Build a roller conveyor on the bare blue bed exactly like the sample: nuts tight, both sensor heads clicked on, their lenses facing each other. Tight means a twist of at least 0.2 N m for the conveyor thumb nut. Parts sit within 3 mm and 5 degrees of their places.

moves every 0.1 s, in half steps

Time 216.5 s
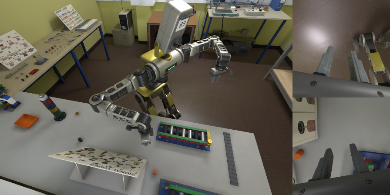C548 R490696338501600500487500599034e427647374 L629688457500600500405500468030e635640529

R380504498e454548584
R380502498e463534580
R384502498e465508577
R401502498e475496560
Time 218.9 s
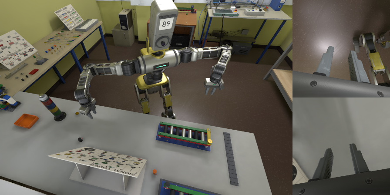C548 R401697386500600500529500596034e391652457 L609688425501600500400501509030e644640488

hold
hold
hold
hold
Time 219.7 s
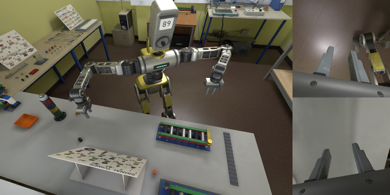C548 R389700391500600500497500600043e392651462 L610688425500600500400500509030e644640488

R392526551500420500500e510504541
R389528552500416500500e507496530
R389526552499416502500e505496519
R395526551499420502500e502498508
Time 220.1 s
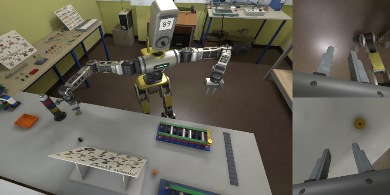C548 R365706403501600500439501579043e394652469 L610688425500600500400500509030e644641488

R419520542501438503500e501498503
R447512526501458503500e499500497
R472506511499478502500e498496496
R492502502500492500500e499500497
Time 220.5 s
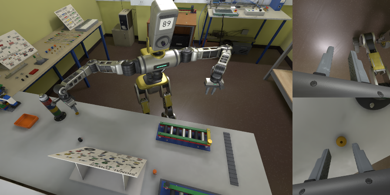C548 R354708408500600500420501560043e394651469 L610688425500600500400500509030e644640488

Re500500500
hold
hold
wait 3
R501502498
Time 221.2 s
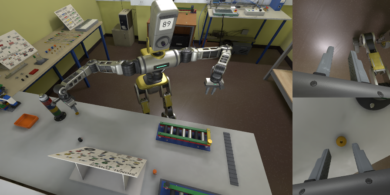C548 R355708408500600500420500560043e394651469 L610688425500600500400500509030e644641488

hold
hold
hold
R500526500
R499550502
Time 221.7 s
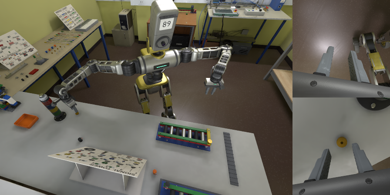C548 R355711408500600500420500560043e394652468 L610688425500600500400500509030e644641488

R499556502
R500548500e501520494
R500528500
R500510500
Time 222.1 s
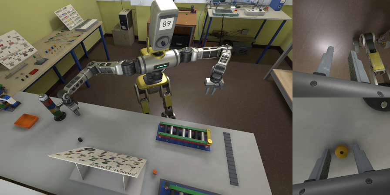C548 R355721408500600500420500560043e394655467 L610688425500600500400500509030e644640488

hold
hold
R500500500500500500460
R500500500500500500460
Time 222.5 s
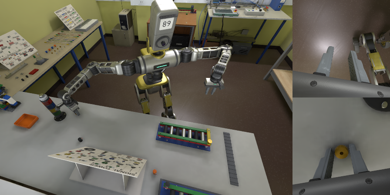C548 R355721408500600500420500560024e394655467 L610688425500600500400500509030e644640488

R500500500500500500468
hold
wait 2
R500478500
R503452499
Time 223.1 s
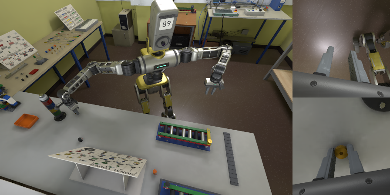C548 R355717408500600500420500560024e394654468 L610688425500600500400500509030e644640488

R519428495e502484513
R542420488
R575446480
R606478471
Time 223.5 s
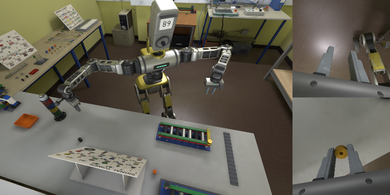C548 R367704404500600500420500559024e394651471 L610688425500600500400500509030e644640488

R620492467e503506507
R622496469e499508497
R621496466e494504482
R621496466e490500470
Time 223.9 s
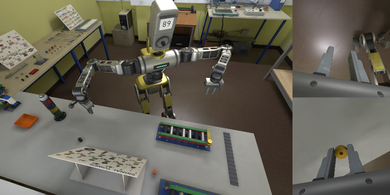C548 R394703397499600500420500560024e394651470 L610688425500600500400500509030e644640488

R623496467e487498459
R623496467e486500442
R621496466e485496428
R620496467e487488413
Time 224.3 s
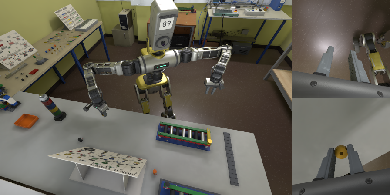C548 R421702390500600500420499560024e391650458 L610688425500600500400500509030e644640488

R620496467e493486400
R623494467e499480385
R621494466e511470373
R620496467
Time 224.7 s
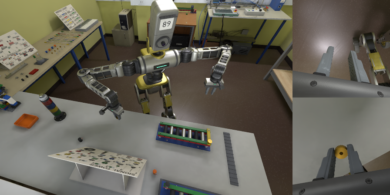C548 R447701383499600500420499560024e391645432 L610688425500600500400500509030e644641488

R621494466
R621494466
R622496469e576466375
R620496467e584466387
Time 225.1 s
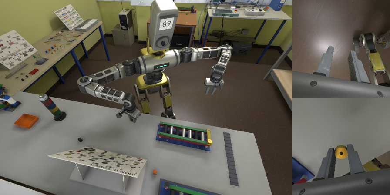C548 R471700377499600501420499559024e404639403 L610688425501600500400501509030e644640488

R619494465e596472399
R621494466
R621494466
R621494466
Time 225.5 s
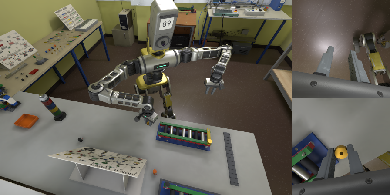C548 R501698368499600501420499560024e428634382 L610688425501600500400501509030e644640488

R619494465
R618494466
R617494465e616494474
R609494467
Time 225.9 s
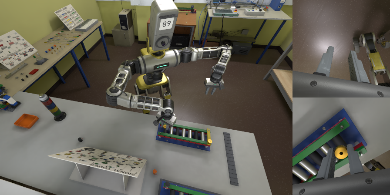C548 R527697361499600501420499560024e454633374 L610688425501600500400501509030e644640488

R584496474
R558498481
R528498489
R508498495
